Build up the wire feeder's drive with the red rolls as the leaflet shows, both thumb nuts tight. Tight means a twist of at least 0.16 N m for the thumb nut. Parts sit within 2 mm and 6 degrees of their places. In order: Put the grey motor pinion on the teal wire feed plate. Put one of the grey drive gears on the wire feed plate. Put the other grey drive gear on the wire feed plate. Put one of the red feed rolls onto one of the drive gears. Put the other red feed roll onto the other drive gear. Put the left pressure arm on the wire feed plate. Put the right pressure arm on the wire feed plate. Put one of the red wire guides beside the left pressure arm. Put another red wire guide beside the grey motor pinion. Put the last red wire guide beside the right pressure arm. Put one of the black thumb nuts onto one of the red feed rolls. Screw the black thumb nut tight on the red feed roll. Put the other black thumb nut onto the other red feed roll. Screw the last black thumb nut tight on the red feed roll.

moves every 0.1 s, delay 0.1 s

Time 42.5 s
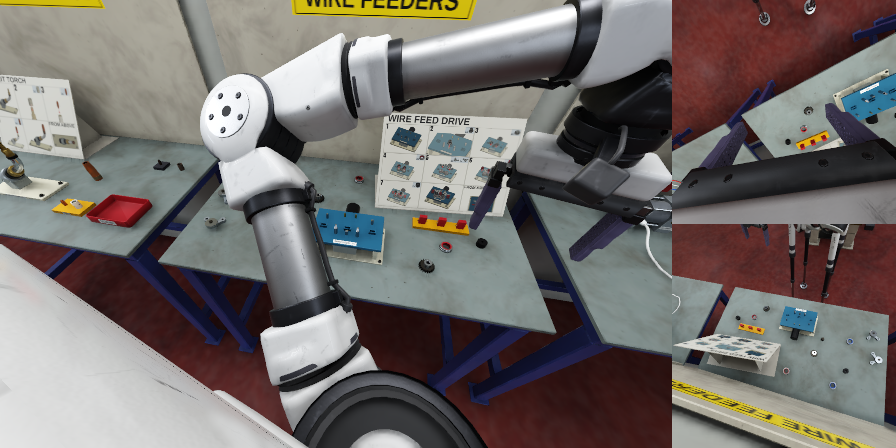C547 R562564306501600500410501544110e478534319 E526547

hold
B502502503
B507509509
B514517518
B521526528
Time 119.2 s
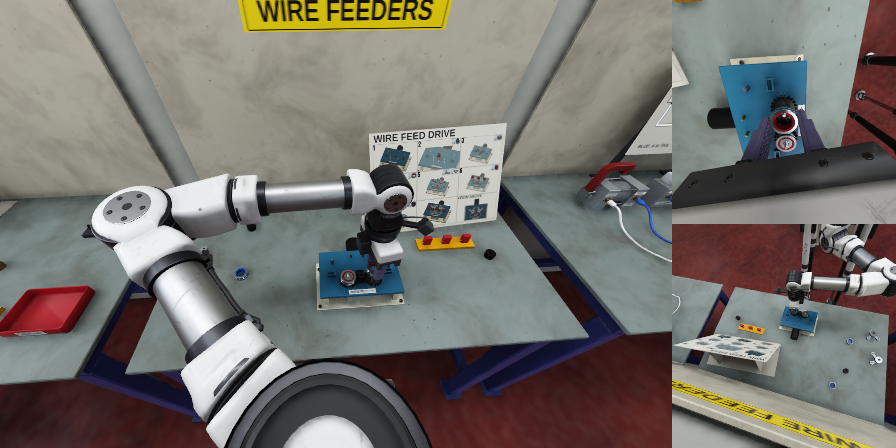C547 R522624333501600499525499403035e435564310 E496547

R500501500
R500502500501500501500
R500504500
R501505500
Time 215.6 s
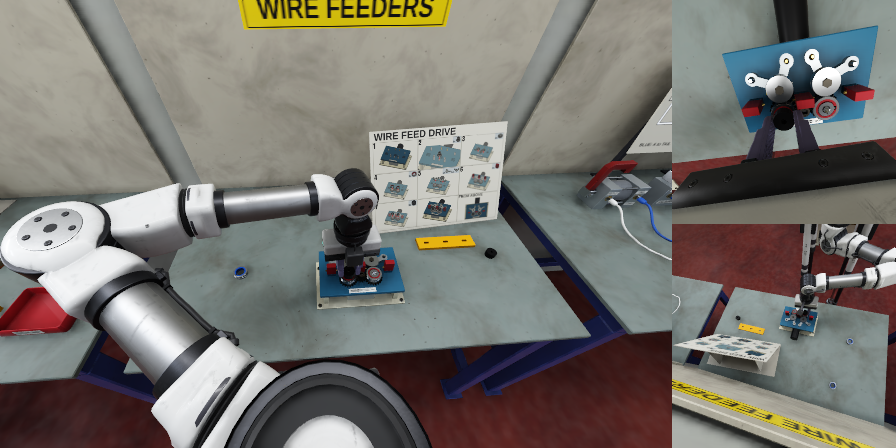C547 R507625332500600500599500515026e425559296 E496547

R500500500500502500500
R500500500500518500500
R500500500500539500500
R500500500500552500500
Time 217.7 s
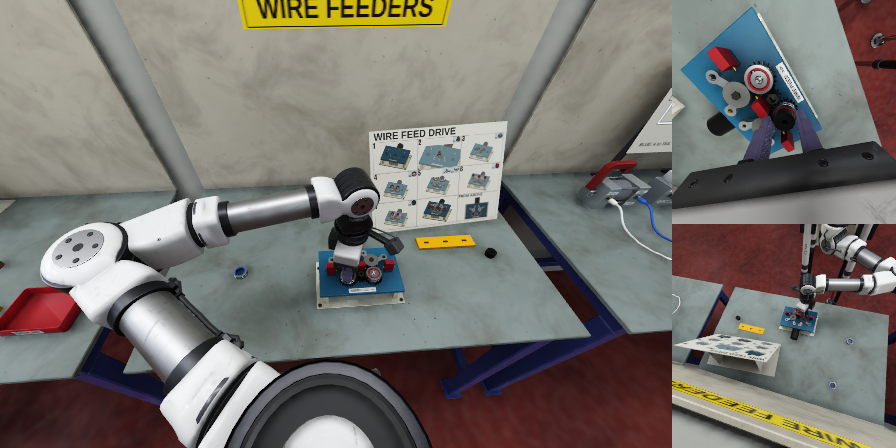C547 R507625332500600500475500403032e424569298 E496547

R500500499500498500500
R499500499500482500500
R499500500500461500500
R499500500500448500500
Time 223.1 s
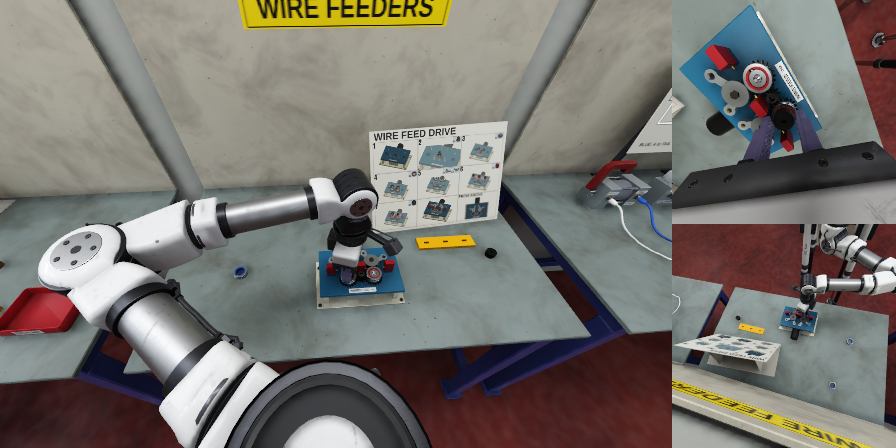C547 R507625332500600500475500403032e424570297 E496547

R500499499500456500500
R501499500500446500500
R501500500500445500500
R500500500500445500500
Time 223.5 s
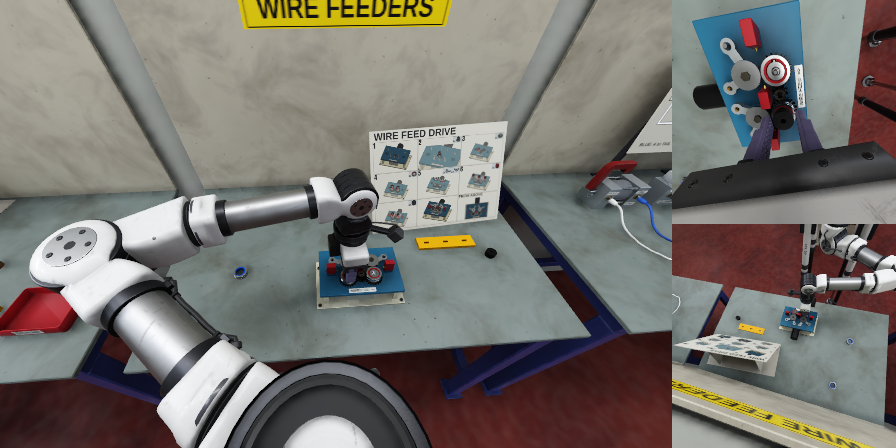C547 R507625332500600500535500406032e424565297 E496547

R500500500500445500500e499493498
R499500500500444500500
R500500500500444500500
R500500500500445500500
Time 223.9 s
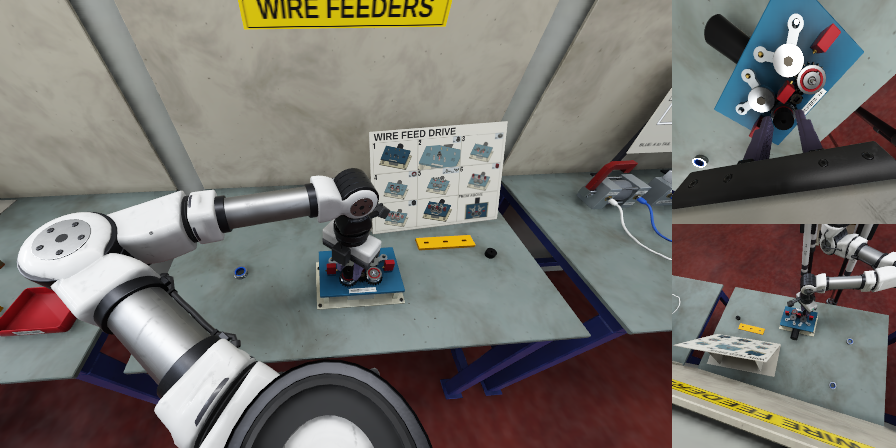C547 R507625331500600500591500459032e425562296 E496547

R500500500500450500500
R500500500500468500500
hold
hold
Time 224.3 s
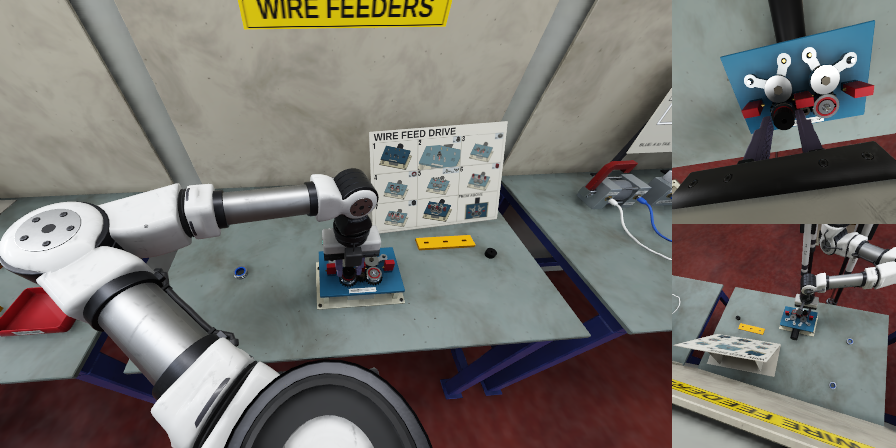C547 R507625331500600500599500515032e425558296 E496547

R500500500500500500485
hold
hold
hold
hold
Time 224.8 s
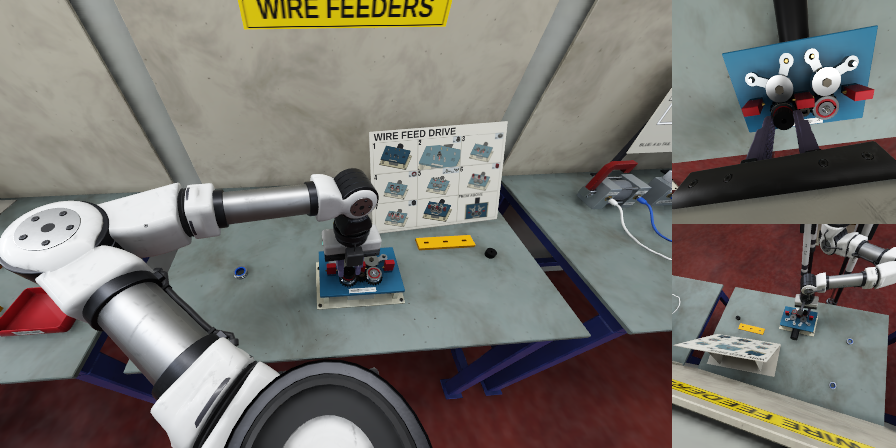C547 R507625331500600500599500515027e425558296 E496547

R500500500500512500500
R500500500500531500500
R500500500500544500500
R500500500500547500500e498514502
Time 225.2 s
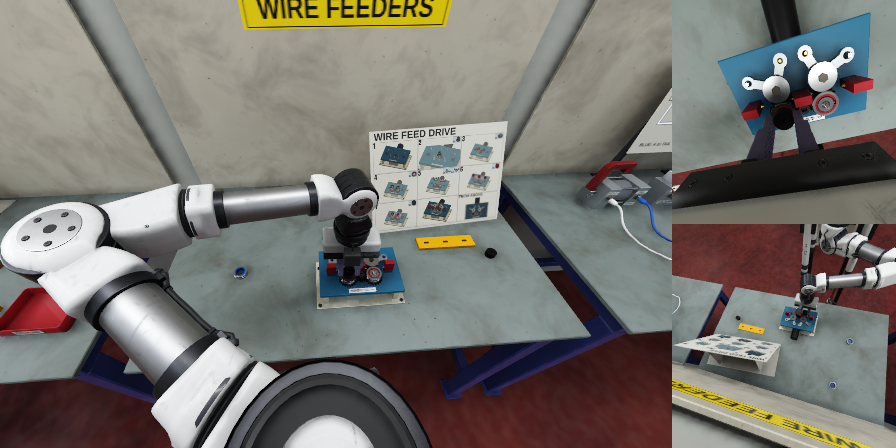C547 R507625331500600500599500488027e425560296 E496547

R500500500500547500500
R500500500500548499500
R500500500500548499500
R500500500500548500500
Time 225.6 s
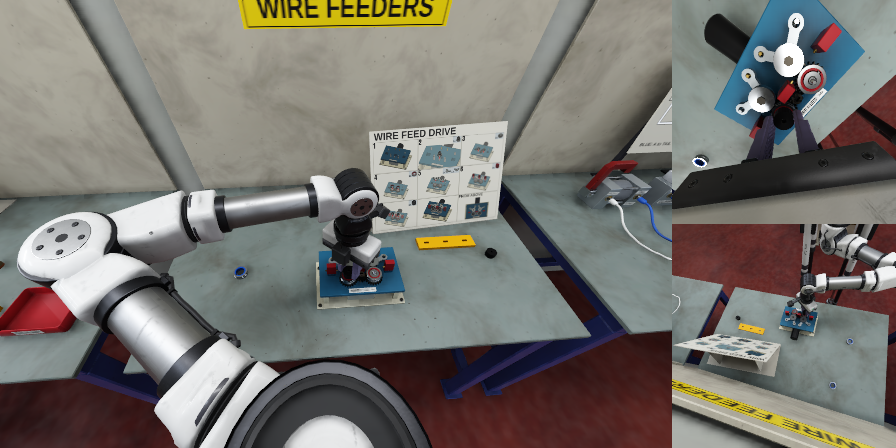C547 R507625331500600500570500428027e424565297 E496547

R500500500500545500500
R501500500500540500500
R501500500500533500500
R501500500500527500500
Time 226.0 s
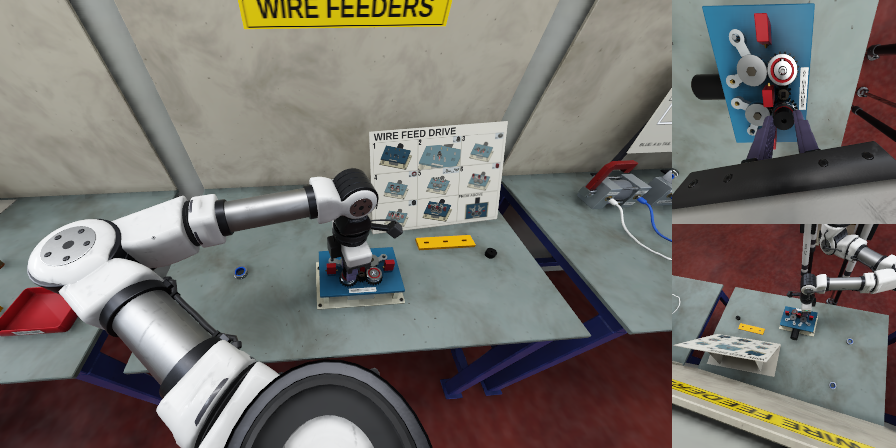C547 R507625332500600500517500401027e424567297 E496547

R501500500500521500500
R501500500500516500500
R501500500500511499500
hold
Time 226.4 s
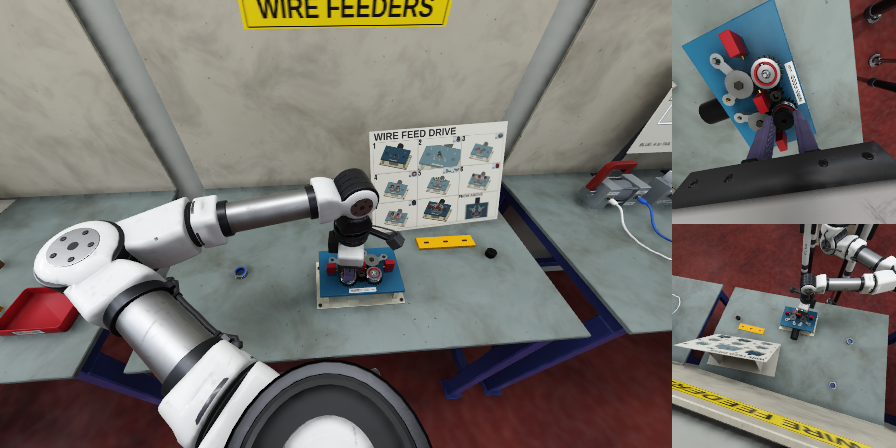C547 R507625332500600501490500400027e424568297 E496547

hold
R500500499500501500510
R500500499500501500505
hold
hold
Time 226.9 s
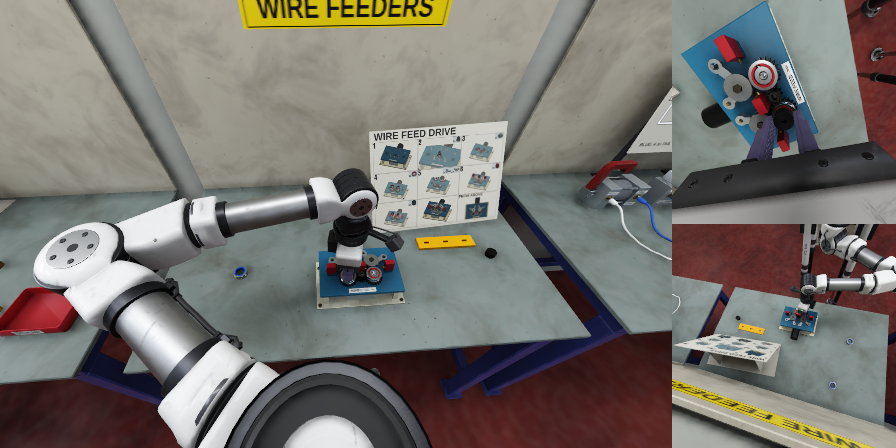C547 R507625332500600501488501401027e424568297 E496547

hold
R500495501
R500488501
R505479502500496500500
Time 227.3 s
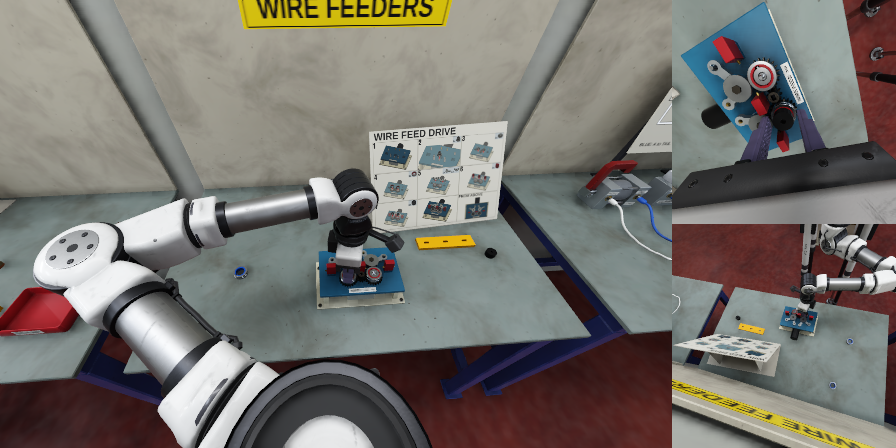C547 R507623332500600501487501401036e424567297 E496547

R514471504500491500500
R530477508499483501500
R547494513499474501500e539485543
R559508516500469500500
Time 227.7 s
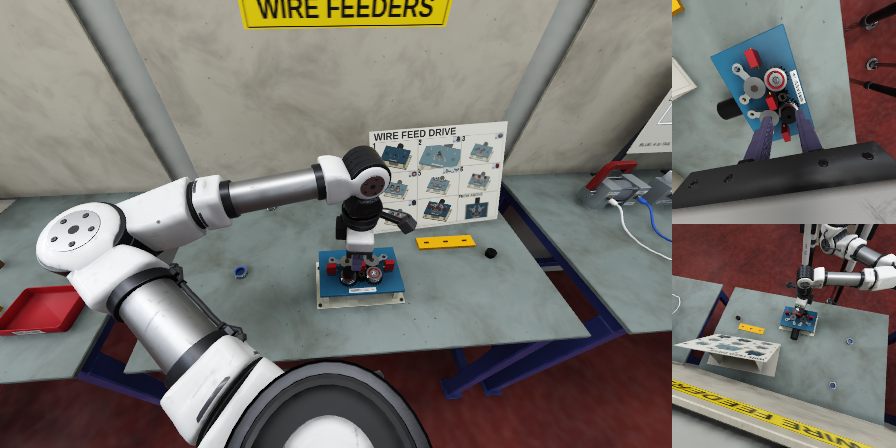C547 R516614334500600500504500400032e434560308 E496547

R562512517501468500500
R563512517501468500500
R563512517501468500500
R563513518501468500500
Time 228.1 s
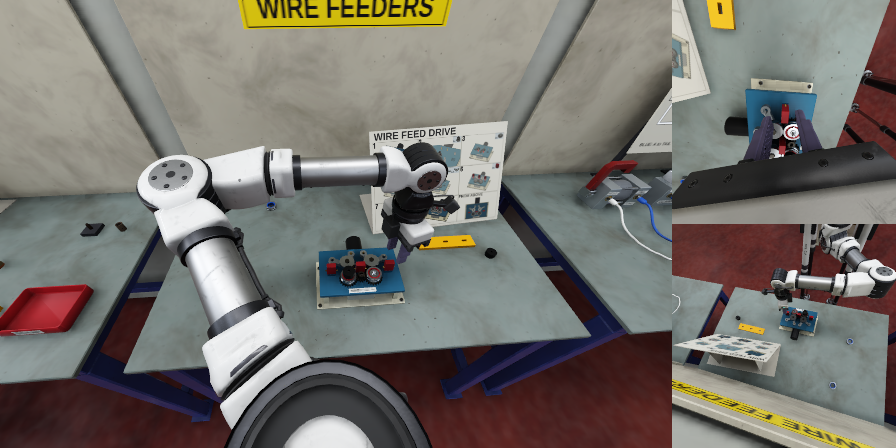C547 R541619341499600500548500412032e457557325 E496547

R562513518501467499500
R562513518501467499500
R563513518501468499500
R563513518501468500500
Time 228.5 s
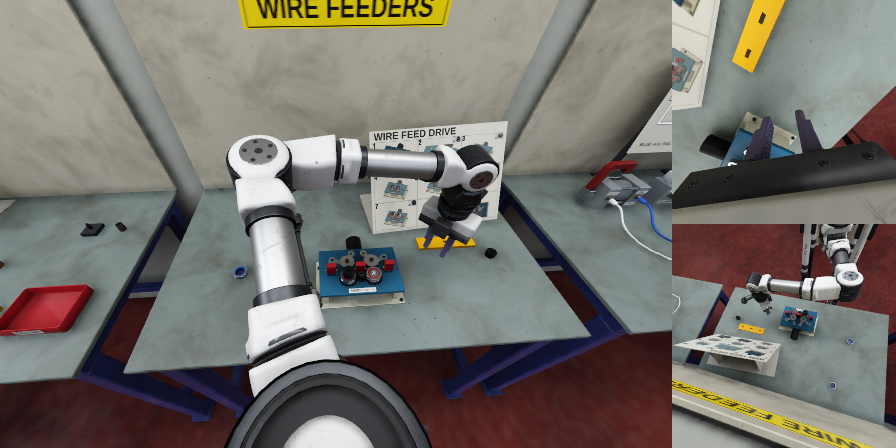C547 R567624348500600499582500443032e482558334 E496547

R563513517501468500500
R563513517501468499500
R563513518501468499500
R557513517501470499500
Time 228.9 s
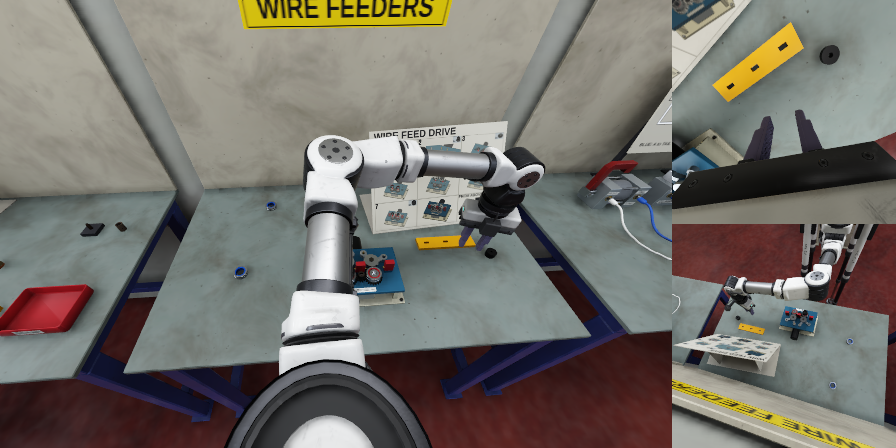C547 R592629355500600499599500485032e509561336 E496547

R549514514501474500500
R535516511501480500500
R523516507501488499500
R511515505501494499500
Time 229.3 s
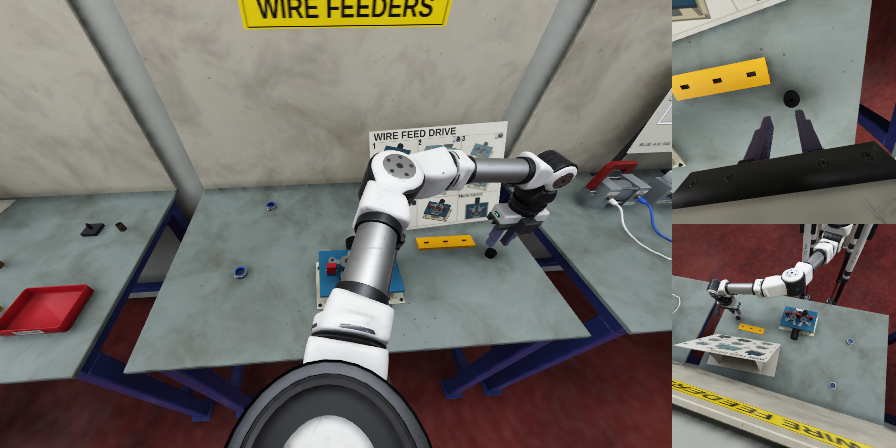C547 R610635360499600499598501518032e526567334 E496547

R504510502
R501506501
hold
hold
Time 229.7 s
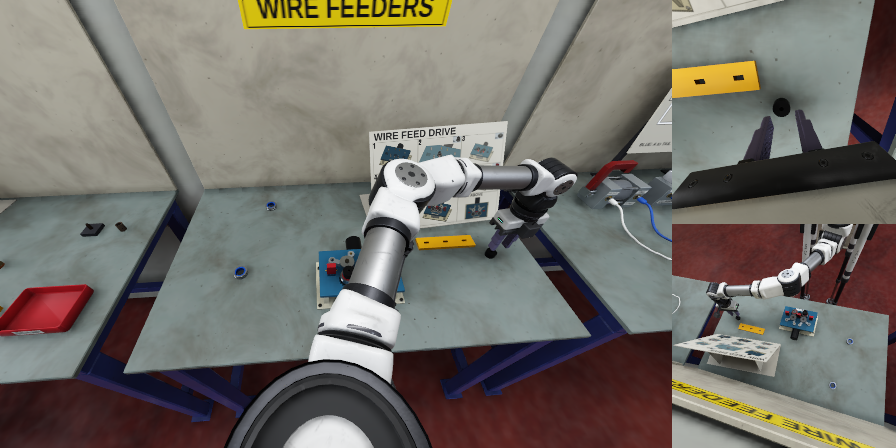C547 R613639361500600500598500521032e528568333 E496547

hold
hold
R498505501500500500512
R497509502
R497513503
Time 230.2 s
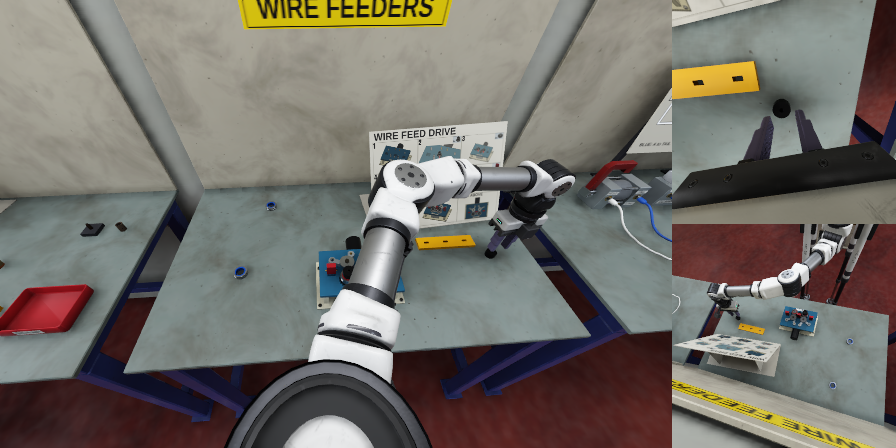C547 R612640361500600500598500521035e527569334 E496547

R497513502
R498512501
R499509500
R500505500
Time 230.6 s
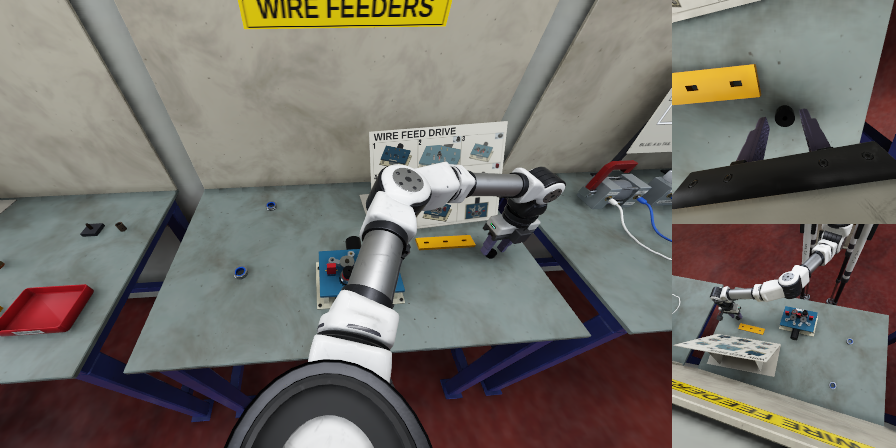C547 R611645362500600500598500521044e527572334 E496547

R500502500
hold
hold
R500500500500500500460
R500500500500500500460
R500500500500500500460
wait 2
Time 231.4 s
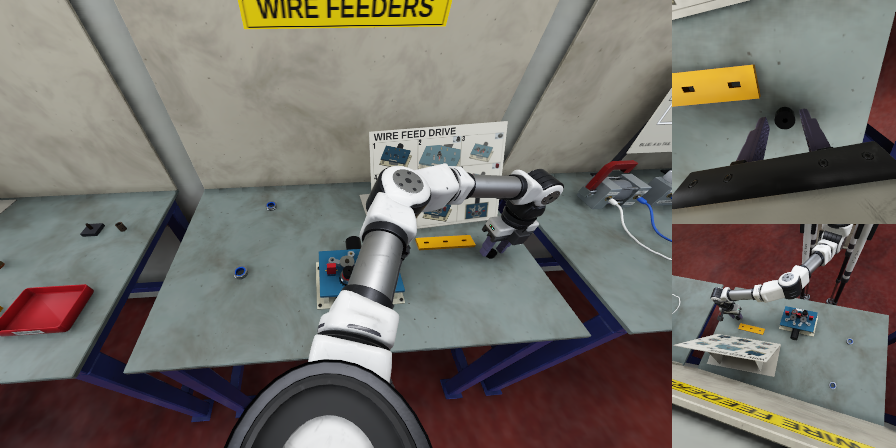C547 R611646362500600500598500521040e527572334 E496547

R500500500500500500467
hold
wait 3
R500493500
R499485500500499500500
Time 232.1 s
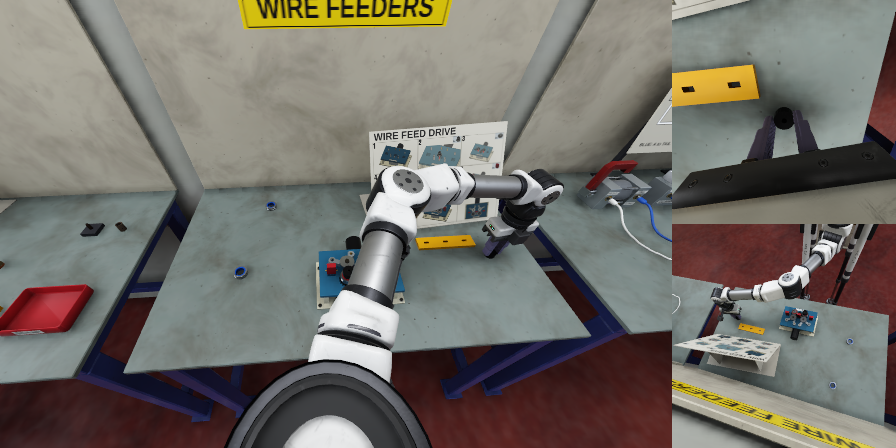C547 R611646362500600500598500521026e527571334 E496547

R491474497500494500500
R481468494500489501500
R465467489500484501500e460477506
R452470484500480500500
